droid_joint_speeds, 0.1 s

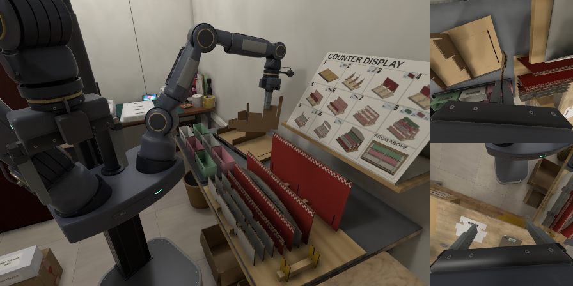R joints -9 11 15 84 -21 94 24, 407 -180 378, 0 0 -100, 0 100 0, 110. L joints 35 17 -27 69 6 88 -11, 304 585 264, 4 -21 -98, 76 -63 16, 3. Torso joints 592. Base. Camera 759 -250 585, -60 64 -47, 74 67 -4

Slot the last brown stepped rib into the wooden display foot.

[0.00, 0.00, 0.00, 0.00, 0.00, 0.00, 0.00, 0.00, 0.32, 0.32, -0.07, -0.15, 0.42, -0.40, 0.22, 1.00, 0.000, 0.000, 0.000, 0.00]
